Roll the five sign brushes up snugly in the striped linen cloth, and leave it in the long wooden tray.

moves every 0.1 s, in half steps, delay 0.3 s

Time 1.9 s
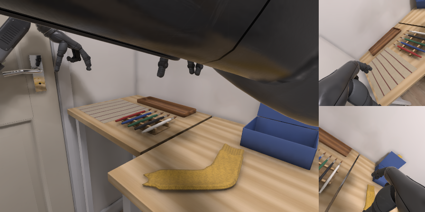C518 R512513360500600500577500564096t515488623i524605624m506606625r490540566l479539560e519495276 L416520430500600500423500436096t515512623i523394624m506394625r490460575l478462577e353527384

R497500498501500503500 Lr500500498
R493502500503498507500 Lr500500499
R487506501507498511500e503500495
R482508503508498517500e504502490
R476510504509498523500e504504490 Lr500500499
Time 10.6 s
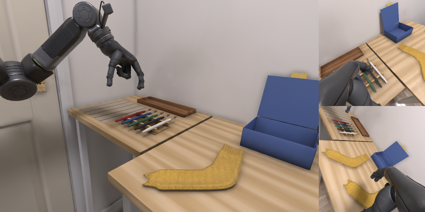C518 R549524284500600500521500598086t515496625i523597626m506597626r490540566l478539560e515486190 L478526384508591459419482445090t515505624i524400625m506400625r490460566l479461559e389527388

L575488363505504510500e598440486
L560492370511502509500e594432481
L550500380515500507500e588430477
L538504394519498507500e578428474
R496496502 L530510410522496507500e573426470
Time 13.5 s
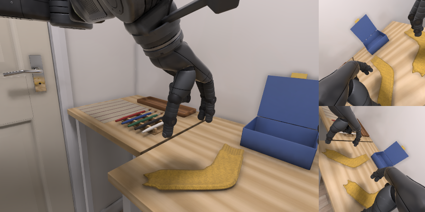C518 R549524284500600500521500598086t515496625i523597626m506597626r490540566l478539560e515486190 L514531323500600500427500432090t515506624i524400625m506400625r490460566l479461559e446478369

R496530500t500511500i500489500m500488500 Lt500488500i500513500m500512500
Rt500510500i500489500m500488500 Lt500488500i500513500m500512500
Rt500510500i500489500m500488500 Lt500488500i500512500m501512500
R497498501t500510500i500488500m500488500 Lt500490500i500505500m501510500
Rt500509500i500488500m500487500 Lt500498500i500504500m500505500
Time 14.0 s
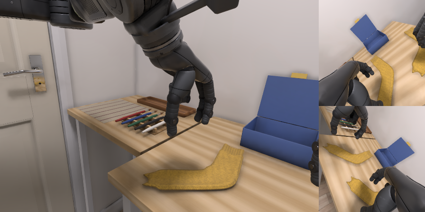C518 R549536284500600500521500598064t515507625i523585626m506585626r490540566l478539560e514488189 L513531323500600500427500432064t515493624i524415625m506413625r490460566l479461559e446478369

Rt500510500i500489500m500494500 Lt500498500m500503500
R496496502t500511500i500494500m500494500
Rt500503499i500497499m500497499 Lt500490498i500505499m500505498r500499498l500500499
Rt501512496i499492498m500491497r500500498l501500498 Lt500499500i500501500m500501500r500499500l500500501
Rt500501500i500499500m500499500r500501500l501500500 Li500499500m500499500r500500501l500500501
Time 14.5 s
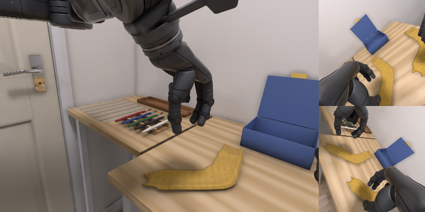C518 R548536284500600500521500598031t515521625i523567626m506567626r490540566l478539560e514488189 L513531323500600500427500432041t515482624i524426625m506426625r490460566l479461559e446478369

Rt500510498i500496499m500496499r500500499l501500499 Lm500498501l500500501
Rt501514496i500495498m500495498r500500497l500500498 Lt500501500
Rt499498500i500502500m500502500r500500501l500500501 B500500502
Rt499493502r500500501 B501500508
Ri501506502m500506502l500500502 B502500517
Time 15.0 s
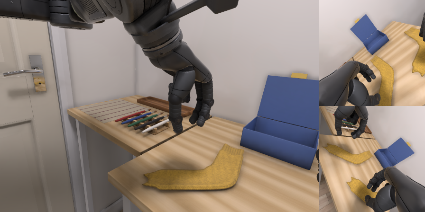C518 R548536284500600500521500598015t516531623i523561625m506561625r490540566l479539559e514488189 L513531323500600500427500432038t515480624i524427625m506427625r490460566l479461560e446478369

B503500527
L499498502 B504500536
B505500545
B506500553
B507500559
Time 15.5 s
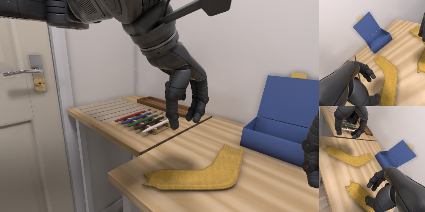C518 R548535291500600500516500599019t515530624i524564625m506564625r490540566l479539560e518488195 L512531328500600500430500429038t515479624i524427625m506427625r490460566l479461560e442478371

B507500565
B508500572
B509500576
B509500580
B509500583
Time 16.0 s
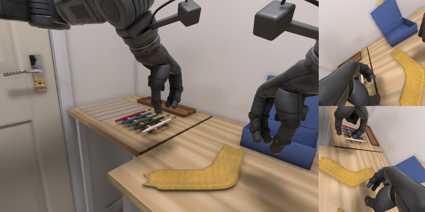C518 R546536320500600500497500600019t515530624i524564625m506564625r490540566l479539560e535488220 L502531349500600500445500416038t515479624i524427625m506427625r490460566l479461560e426478378

B509500584
R497496498 B510500584
B509500583
B509500583
B509500580
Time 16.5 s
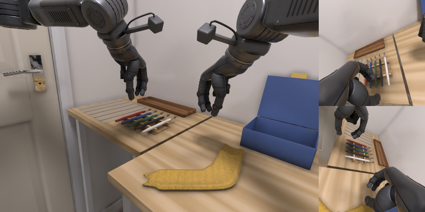C518 R531536361500600500468500595019t515530624i524564625m506564625r490540566l479539560e550488262 L481531376500600500472500404038t515479624i524427625m506427625r490460566l479461560e400478381

B509500575
B508500571
B507500565
B507500558
B506500552
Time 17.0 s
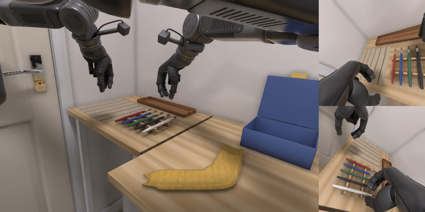C518 R505535396500600500441500581019t515530624i524564625m506564625r490540566l479539560e552488307 L453531396500600500501500400038t515479624i524427625m506427625r490460566l479461560e373478377

B505500543
B504500536
B503500526
B502500516
B501500507
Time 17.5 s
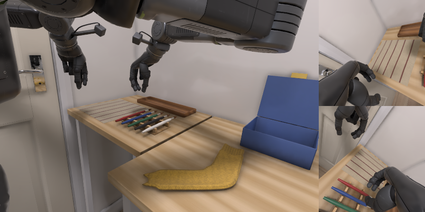C518 R481536415500600500426500567019t515530624i524564625m506564625r490540566l479539560e546488338 L430531405500600500521500402038t515479624i524427625m506427625r490460566l479461560e356478370

hold
hold
R502534497
R505572496
R506598494
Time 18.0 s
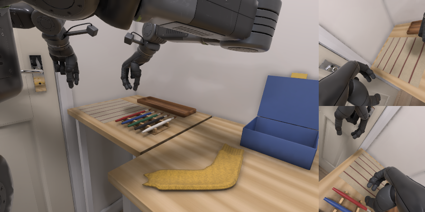C518 R474535419500600500423500563019t515530624i524564625m506564625r490540566l479539560e543488346 L424531406500600500527500404038t515479624i524427625m506427625r490460566l479461560e352478367

R506590494500502500500
R503560495
hold
hold
hold
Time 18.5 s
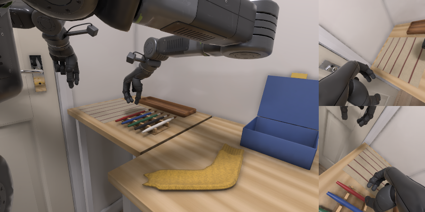C518 R476551419500600500423500564019t515530624i524564625m506564625r490540566l479539560e543491345 L424531406500600500527500404038t515479624i524427625m506427625r490460566l479461560e352478367

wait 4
R497496498
hold
hold
hold
R499512497
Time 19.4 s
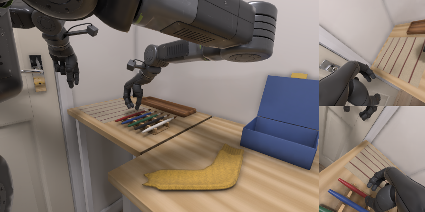C518 R476555419500600500423500564019t515530624i524564625m506564625r490540566l479539560e543492345 L424531406500600500527500404038t515479624i524427625m506427625r490460566l479461560e352478367

R499528497
R499540497
R498538499
R497524498
hold
hold
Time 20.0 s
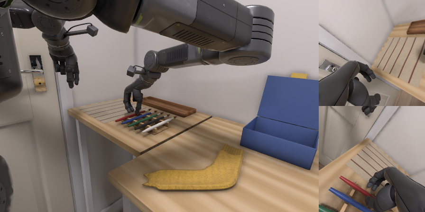C518 R476560419500600500423500564019t515530624i524564625m506564625r490540566l479539560e542493345 L424531406500600500527500404038t515479624i524427625m506427625r490460566l479461560e352478367

Rt500502500i500497500m500498500
Rt500504500i500495500m500496500
Rt500504500i500495500m500496500
Rt500504500i500495500m500495500
Rt500499500i500495500m500495500
Rt500498500i500495500m500495500
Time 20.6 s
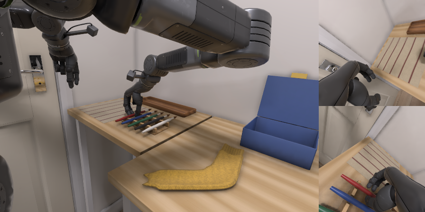C518 R476563419500600500423500564016t515531624i524562625m506562625r490540566l479539560e542495346 L424531406500600500527500404038t515479624i524427625m506427625r490460566l479461560e352478367

Ri499499500m500498500
Rt501506499i499498499m500500499r500500499l500500499
Rr500500497l501500498
Ri500498499m500499499l501500497
Rt500504499r500500497
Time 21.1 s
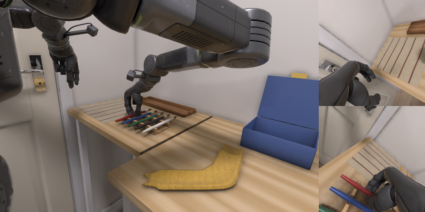C518 R476562419500600500423500564010t515531624i524556626m506556625r490540566l479539560e542495346 L424531406500600500527500404038t515479624i524427625m506427625r490460566l479461560e352478367

Ri499497499r500501498l500501498
Rr500501498
Rl500501499
R498494499
R497486501
R490478508
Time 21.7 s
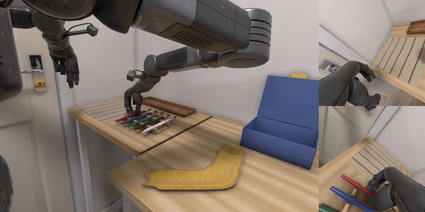C518 R476563419500600500423500564009t515533624i523556625m506557625r490541561l479540556e542495346 L424531406500600500527500404038t515479624i524427625m506427625r490460566l479461560e352478367

R481472519500502500500
R465478537500504500500
R449488555500506500500
R437498567500506500500
R435504570500506500500e440534566
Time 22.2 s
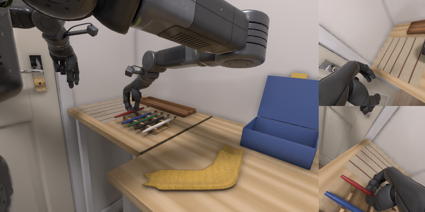C518 R474559421500600500424500565009t515533624i523556625m506557625r490541561l479540555e541495347 L424531406500600500527500404038t515479624i524427625m506427625r490460566l479461560e352478367

R443506561500506500500
R458504544503506499500
R475500525
hold
hold
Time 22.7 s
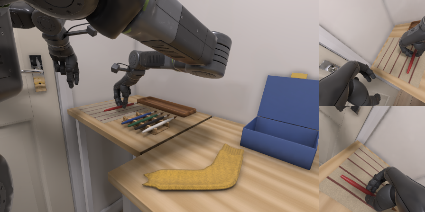C518 R460560437500600499427500568009t515533624i523556625m506557625r490541561l479540555e529503361 L424531406500600500527500404038t515479624i524427625m506427625r490460566l479461560e352478367

R499498497
hold
hold
hold
R498508499
R497518501
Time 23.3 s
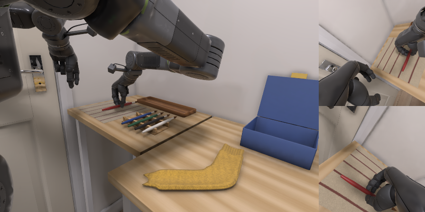C518 R458560439500600500428500569009t515533624i523556625m506557625r490541561l479540555e526505364 L424531406500600500527500404038t515479624i524427625m506427625r490460566l479461560e352478367

R496526500
R494524501t500503499i500498499
R496516500t500501500i500499500m500499500
Rt500499500i500501500m500501500
Rt500499500i500502500m500502500
Rt500498500i500502500m500503500
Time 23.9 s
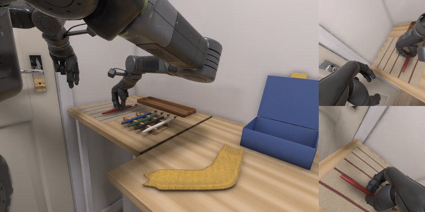C518 R458564440500600500428500569009t515533624i523556625m506557625r490541561l479540555e524506364 L424531406500600500527500404038t515479624i524427625m506427625r490460566l479461560e352478367

Rt500497500i500503500m500503500
Rt500498500i500506500m500504500r500500502l500500501
Rt501500500i500505500l500499502
Rr500499503l500499503
Rm500501500r500500502
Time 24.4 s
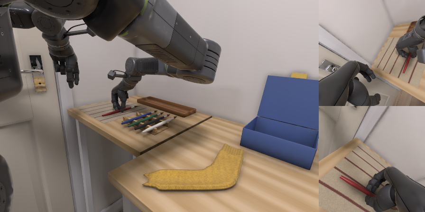C518 R458565440500600500428500569014t514530624i524558625m506560625r490541561l479540555e524507364 L424531406500600500527500404038t515479624i524427625m506427625r490460566l479461560e352478367

R499494497r500500502l500500502
R498488499r500500502
R499478497
R507468488
R520460475500498500500
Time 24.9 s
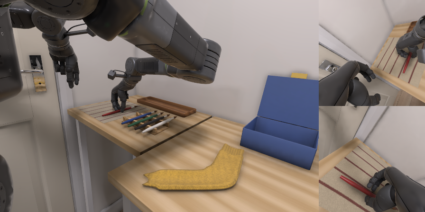C518 R458565440500600500428500569018t515530624i524563625m506563625r490541565l478539559e524507364 L424531406500600500527500404038t515479624i524427625m506427625r490460566l479461560e352478367

R537458457500496500500
R552464440500496500500m500501500
R565476427500494500500
R571484422498494499500
R571490422498494499500
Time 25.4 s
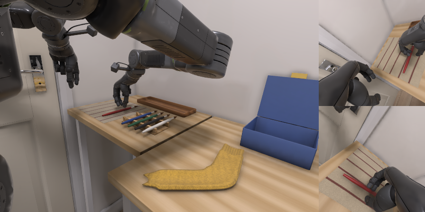C518 R463557434500600501427500568018t515530624i524563625m506563625r490540566l478539559e529503360 L424531406500600500527500404038t515479624i524427625m506427625r490460566l479461560e352478367

R562492428500494500500t500499500
R548496443
R532496461
R516498479497498501500
hold
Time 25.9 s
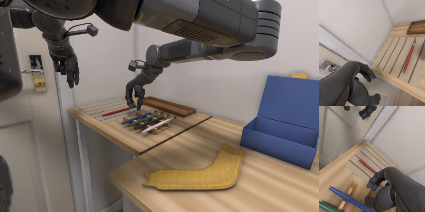C518 R479555417500600501424499565019t515530624i524563625m506564625r490540566l478539559e544491343 L424531406500600500527500404038t515479624i524427625m506427625r490460566l479461560e352478367

hold
hold
hold
R498512499
R499528497
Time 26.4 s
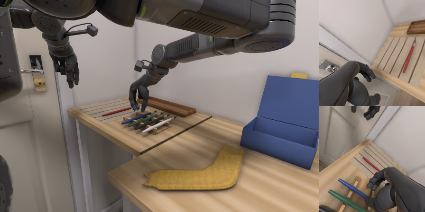C518 R482555413500600500423500564019t515529624i524563625m506564625r490540566l478539559e546487339 L424531406500600500527500404038t515479624i524427625m506427625r490460566l479461560e352478367

R499540497
R498538499
R498524499
hold
hold
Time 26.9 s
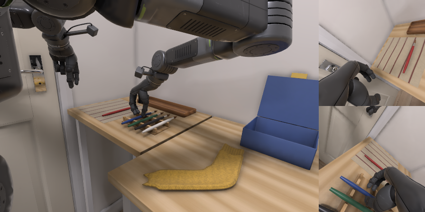C518 R483560413500600500423500564019t515529624i524563625m506564625r490540566l478539559e546488339 L424531406500600500527500404038t515479624i524427625m506427625r490460566l479461560e352478367

Rt500503500i500497500m500498500
Rt500505500i500495500m500496500
Rt500505500i500495500m500496500
Rt500505500i500494500m500495500
Rt500499500i500494500m500495500
